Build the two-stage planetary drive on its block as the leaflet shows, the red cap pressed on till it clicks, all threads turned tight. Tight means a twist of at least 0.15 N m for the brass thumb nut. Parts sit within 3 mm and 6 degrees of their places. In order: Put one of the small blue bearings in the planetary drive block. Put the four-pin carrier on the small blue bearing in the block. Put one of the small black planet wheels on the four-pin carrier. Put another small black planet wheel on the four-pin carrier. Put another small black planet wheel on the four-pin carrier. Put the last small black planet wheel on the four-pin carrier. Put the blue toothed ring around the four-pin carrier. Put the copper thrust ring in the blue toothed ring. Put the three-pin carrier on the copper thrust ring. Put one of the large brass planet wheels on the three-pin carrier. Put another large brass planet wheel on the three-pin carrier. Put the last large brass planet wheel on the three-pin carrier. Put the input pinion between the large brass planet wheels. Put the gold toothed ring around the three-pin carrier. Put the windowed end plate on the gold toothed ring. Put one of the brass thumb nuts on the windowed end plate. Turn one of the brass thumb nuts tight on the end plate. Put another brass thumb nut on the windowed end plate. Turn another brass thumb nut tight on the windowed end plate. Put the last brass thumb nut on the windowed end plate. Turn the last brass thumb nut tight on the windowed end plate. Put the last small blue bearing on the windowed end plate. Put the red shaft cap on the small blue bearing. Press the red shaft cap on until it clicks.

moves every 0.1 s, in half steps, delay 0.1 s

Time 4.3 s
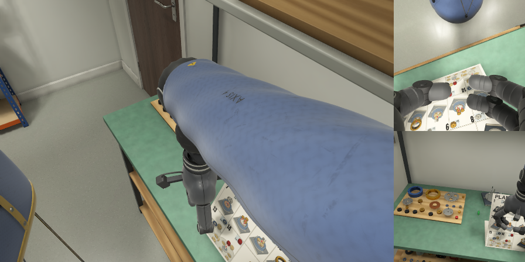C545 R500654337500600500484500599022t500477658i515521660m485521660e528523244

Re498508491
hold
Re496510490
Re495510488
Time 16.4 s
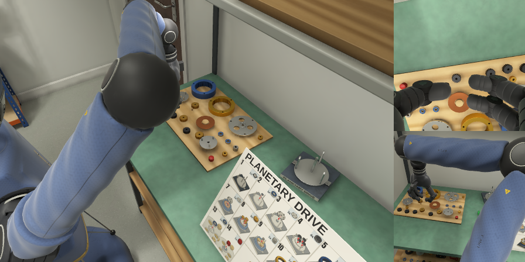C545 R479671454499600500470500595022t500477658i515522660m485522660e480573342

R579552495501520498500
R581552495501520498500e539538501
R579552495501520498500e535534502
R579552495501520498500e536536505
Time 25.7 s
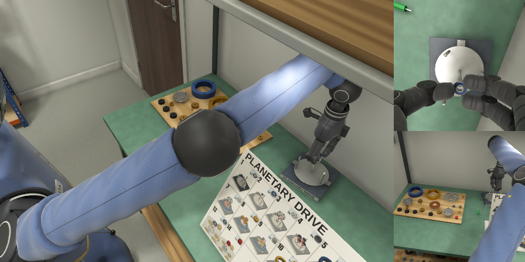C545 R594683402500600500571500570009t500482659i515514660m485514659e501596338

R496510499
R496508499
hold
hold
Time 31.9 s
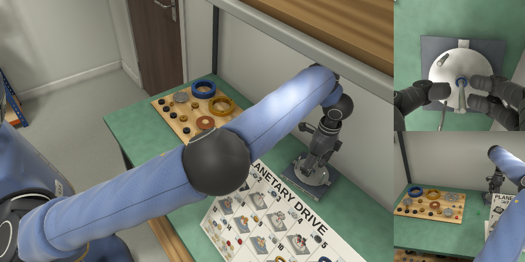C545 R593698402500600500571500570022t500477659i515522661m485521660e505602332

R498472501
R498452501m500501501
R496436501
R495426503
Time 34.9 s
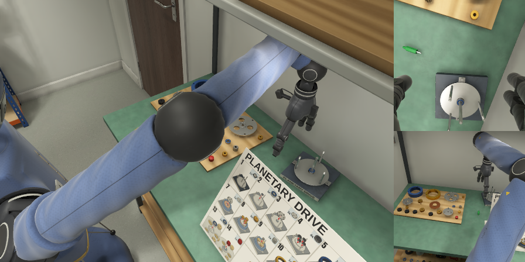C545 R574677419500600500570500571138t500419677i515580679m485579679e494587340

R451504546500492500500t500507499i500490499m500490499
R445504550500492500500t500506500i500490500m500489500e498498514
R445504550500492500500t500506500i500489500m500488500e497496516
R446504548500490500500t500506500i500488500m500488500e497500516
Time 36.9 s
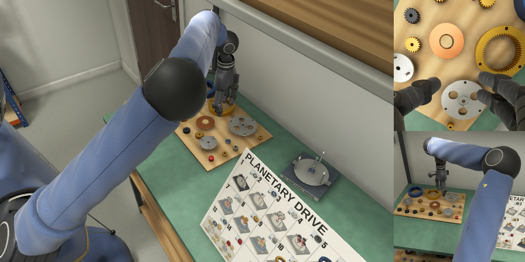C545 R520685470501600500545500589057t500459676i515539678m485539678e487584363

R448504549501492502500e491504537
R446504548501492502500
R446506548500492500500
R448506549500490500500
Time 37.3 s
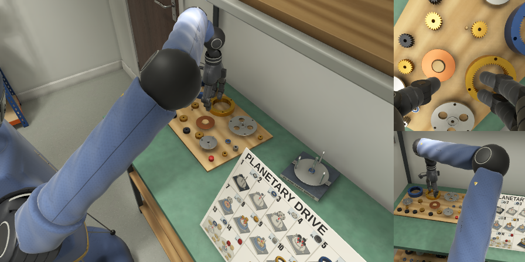C545 R510686480500600500540500592058t500459676i515540678m485540678e484584372

R448506549500490500500
R448504549502492501500e487504542
R445504550502492501500e483502543
R446504548500492500500
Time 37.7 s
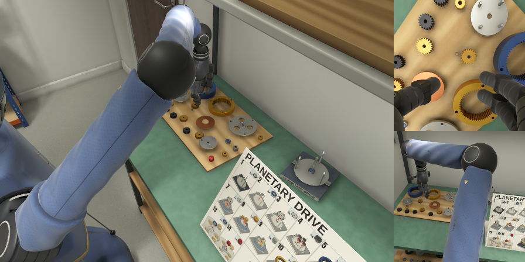C545 R499688490500600500534500594058t500459676i515540678m485540678e481584380

R448506549500492500500
R448506549502492501500
R448504549502490501500
R448504549500490500500e477506547
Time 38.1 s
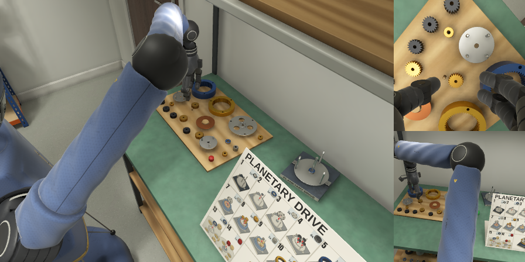C545 R488689500500600500528500596058t500459676i515540678m485540678e477586389

R446504548500492500500e473504548
R454504540501494498500
R465502531500494500500
R480500517
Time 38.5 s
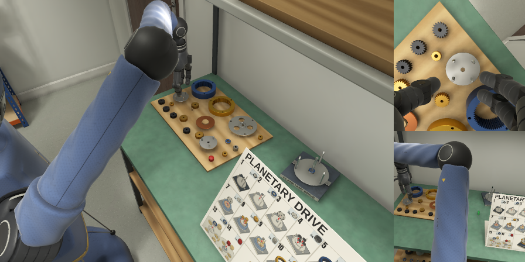C545 R479690509500600499522501597058t500459676i515540678m485540678e472586398

R492500506
hold
hold
R498512499
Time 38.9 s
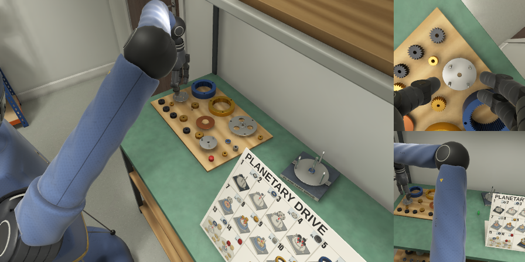C545 R478691509500600500522501598058t500459676i515540678m485540678e472587398

R499526502501502498500
R499540502
R498542501
R498534499
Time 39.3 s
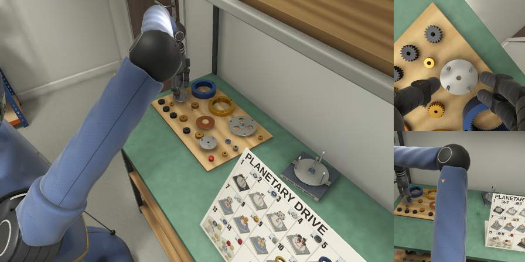C545 R479698510500600500523500597058t500459676i515540678m485540678e475591399

R498520499e510512503
R498508501e503506503
Re501504502
hold
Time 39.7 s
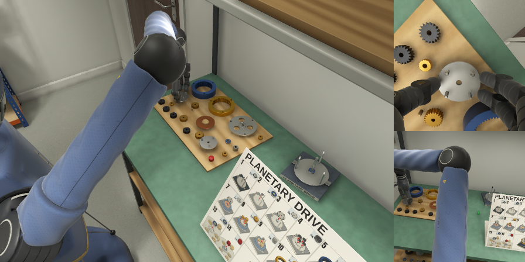C545 R479701510500600500523500597058t500459676i515540678m485540678e476592400

hold
Rt500508500i500492500m500492500
Rt500501500i500499500m500499500
Rt500506499i500495499m500496499
Rt500512497i500491498m500491498
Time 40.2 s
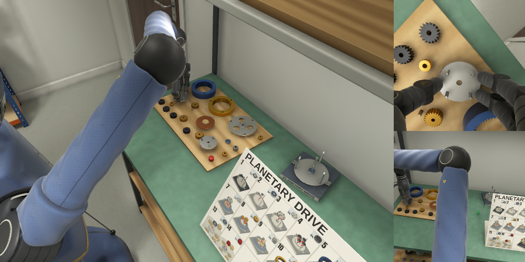C545 R479701510500600500523500597051t500463676i515537678m485537678e476592400

Rt500516496i500487497m500487497
Ri500489498m500489498
R496498499500500500500
hold
hold
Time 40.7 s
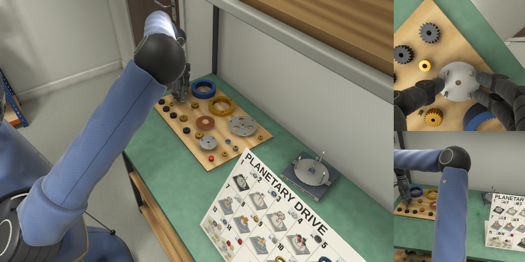C545 R479701510500600500523500597045t500466675i515534677m485534677e477592399

R498500501
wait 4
R498496499
R498492499
R498482501
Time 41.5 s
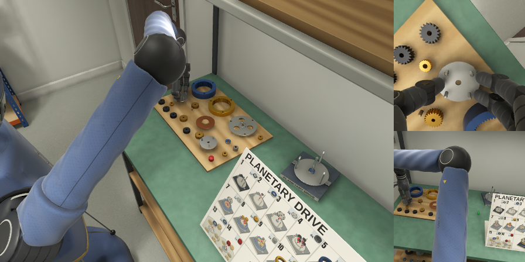C545 R479701509500600500523500597045t500466675i515534677m485534677e476592399

R501474498
R515468484
R533466468e505484468
R551470451500498500500e514484454
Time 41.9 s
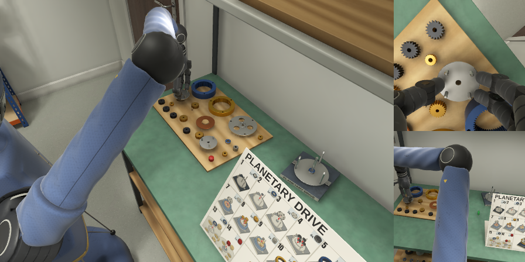C545 R482695506500600500523500597045t500466675i515534677m485534677e476589395

R562478439e523488446
R568484435500498500500e525492445
R568484435e523492446
R567484437498498499500e520492449
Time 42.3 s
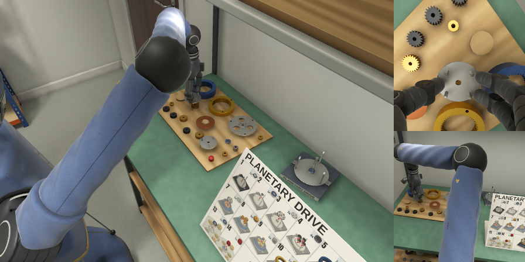C545 R496692493500600501521499598045t500466675i515534677m485534677e481586383

R565484436498498499500e517492451
R565484436e515494452
R568484435500498500500e515496452
R567484437e514496454
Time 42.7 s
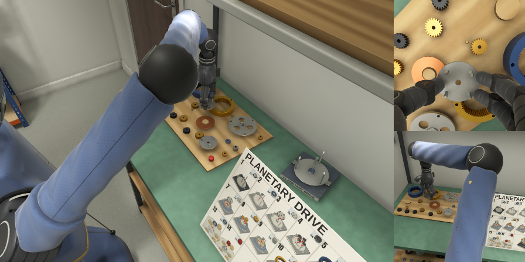C545 R511689480500600500520500598045t500466675i515534677m485534677e484584371

R567484437498498499500e511496457
R565482436e510496461
R565482436499498498500e508498461
R568484435499498498500e507498462
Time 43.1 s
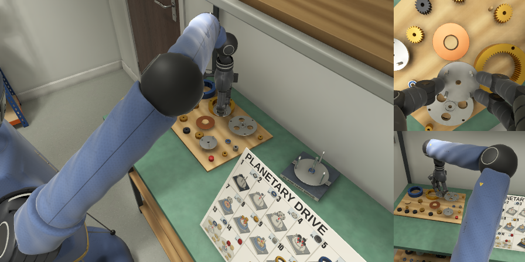C545 R525686466500600500519500598045t500466675i515534677m485534677e486583361

R567484437498498499500e507500469
R567482437498498499500e507498469
R565484436e505498470
R566484434501498498500e504500472
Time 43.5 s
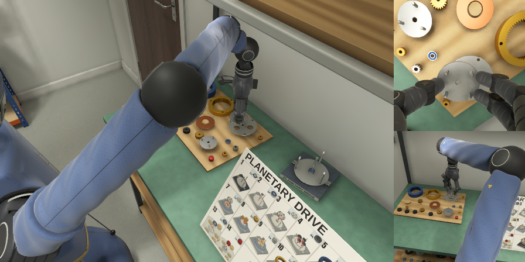C545 R540684452500600500517500599045t500466675i515534677m485534677e488582353

R565484436e505502476
R567482437498498499500
R565482436498498499500
R567482437
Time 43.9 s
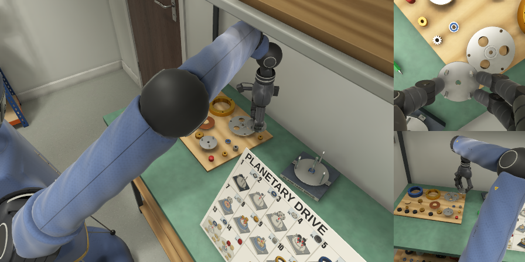C545 R555681439499600500516500599045t500466675i515534677m485534677e488582347

R566484434499498498500e505504489
R565484436e514512490
R565482436499498498500e522522488
R568484435e521522494
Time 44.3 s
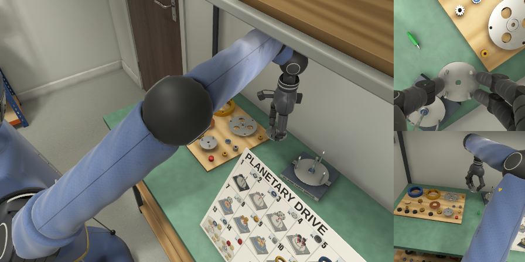C545 R569678425500600500514500599045t500466675i515534677m485534677e491584343

R568484435498498499500
R565482438498498499500e519522508
R565484438e530532505
R565486438498498499500e532542504
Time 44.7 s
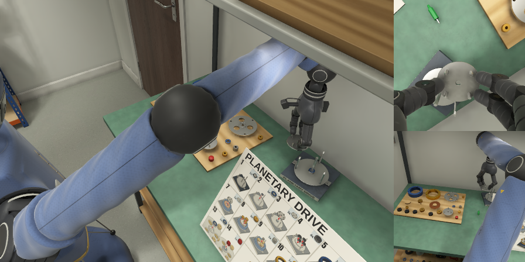C545 R584675411500600500513500599045t500466675i515534677m485534677e494587342

R559490443e531542507
R539504462498498499500e525536506
R518514481e516524501
R502514494e510514503
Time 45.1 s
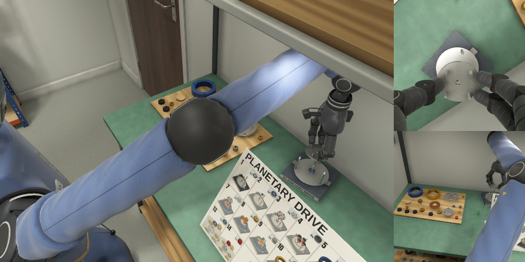C545 R594677403499600500512500599045t500466675i515534677m485534677e499593342

hold
hold
R498494501
hold
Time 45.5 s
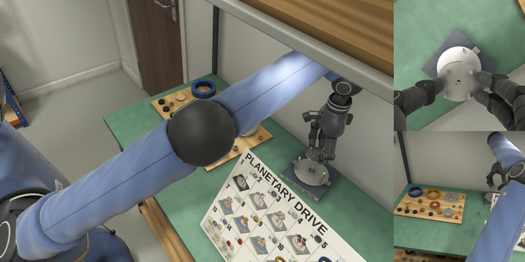C545 R594678402500600500512500599045t500466675i515534677m485534677e499593342

R499502502
R499506502
R499504502
hold
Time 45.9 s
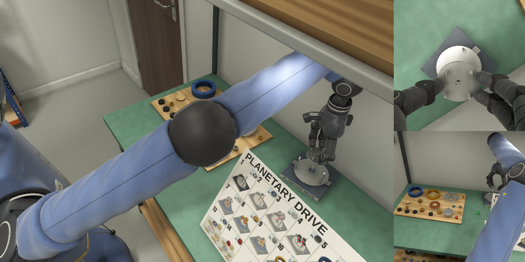C545 R594679402500600500512500599045t500466675i515534677m485534677e500594342

hold
hold
hold
R496500501
R496506501
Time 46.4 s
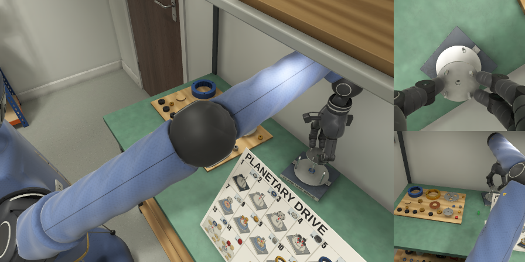C545 R594679403500600500512500599045t500466675i515534677m485534677e500594342

R496508499
R498506499
R496502501
hold
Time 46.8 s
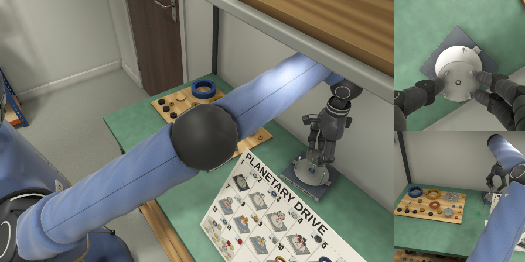C545 R594681403500600500512500599045t500466675i515534677m485534677e500595341

hold
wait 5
R496506501
R496518501
R498530501
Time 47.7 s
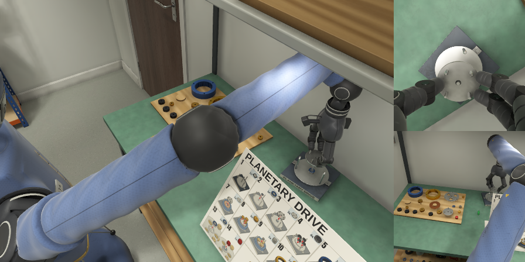C545 R594683402500600500512500599045t500466675i515534677m485534677e501596339

R498534501
R496536501
R496536501
R496532501
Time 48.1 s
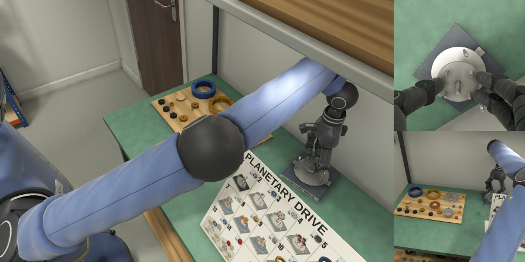C545 R594691402500600499512501599045t500466675i515534677m485534677e504599336

R498528501
R498522501
R496514501
R496504501
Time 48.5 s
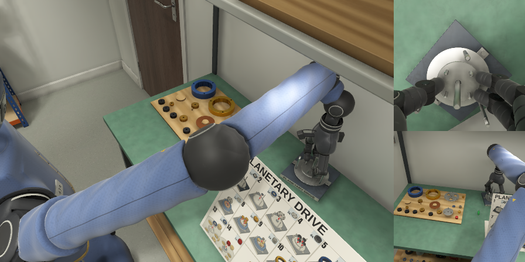C545 R594697402500600499512501599045t500466675i515533677m485534677e506602334

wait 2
R498498501t500511497i500492498m500492498
Rt500505499i500497499m500497499
Rt500497501i500503501m500503501
Rt500494501i500505501m500505501
Rt500493501i500506501m500506501
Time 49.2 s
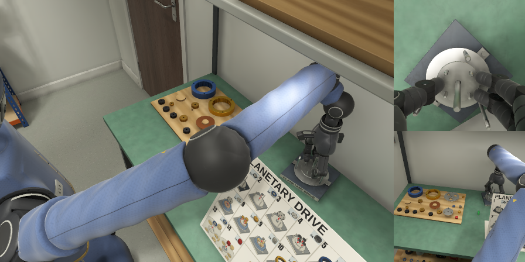C545 R594697403500600500512500599048t500464676i515535678m485535678e506602334

Rt500494501i500505500m500504500
Rt500496501i500502500m500501500
hold
R496486501i500499500e498498508
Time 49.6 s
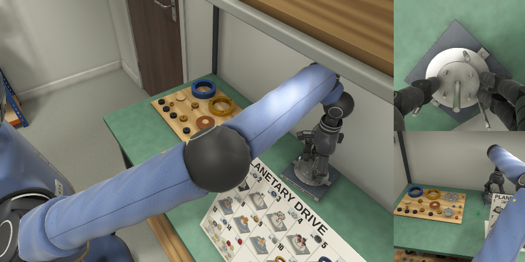C545 R594697403500600500512500599058t500458677i515539678m485539678e506602334

R496468501t500499500e492490514
R496444501t500500499e487484521
R498428499t500502499e482480530
R498426501
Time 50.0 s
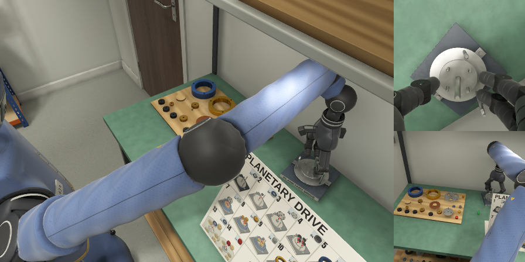C545 R594688402500600500512500599057t500458677i515539678m485538678e502597337

R497436503
R498458501
hold
R498494499
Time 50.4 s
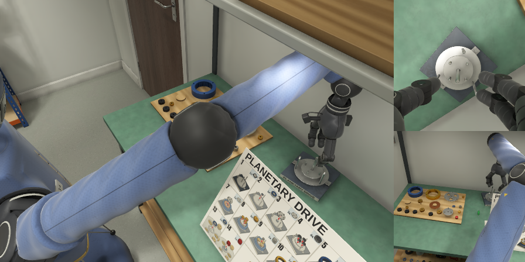C545 R594679403500600500512500599056t500460676i515539678m485538678e500594341

hold
hold
R481498507501498498500t500508500i500491500m500492500
R464502516t500504500i500497500m500497500
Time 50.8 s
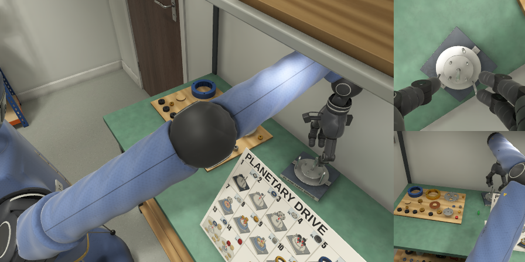C545 R593679403500600500511500599054t500461676i515537678m485537678e500594340

R437504529500496500500t500518496i500486497m500486497
R418508542t500504500i500495500m500495500e492490472
R406510549500496500500t500503501e490488470
R401508549502494501500t500504500i500496500m500497500e494492471
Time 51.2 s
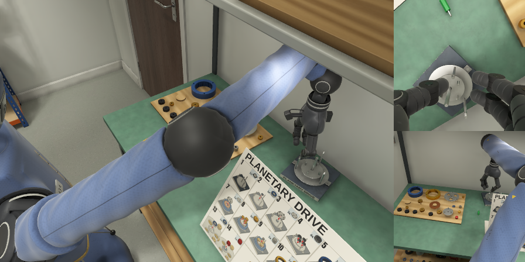C545 R578681411501600499509501600035t500471676i515528678m485529677e497590333

R401510549501494502500t500523492i500482495m500483495e496496478
R401510549501494502500t500507499i500494499m500495499
R401510549t500494502i500504501m500503501
R402510548501496502500i500510503m500509503
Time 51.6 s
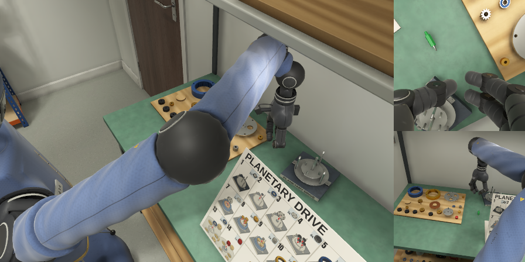C545 R557684421501600500505500600018t500480674i515520676m485521676e496589328

R402510548501494502500e498498501
R401510549499494502500
R401510551499494502500
R401512551
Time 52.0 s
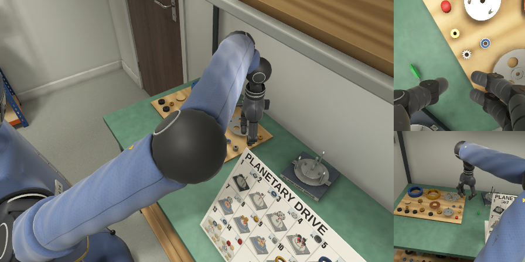C545 R537686431501600499501501600033t500471676i515527678m485527678e494587330

R404512548502496501500e502502513
R402510548502494501500e499498518
R401508549501494502500e499498525
R401510549501494502500e501502530
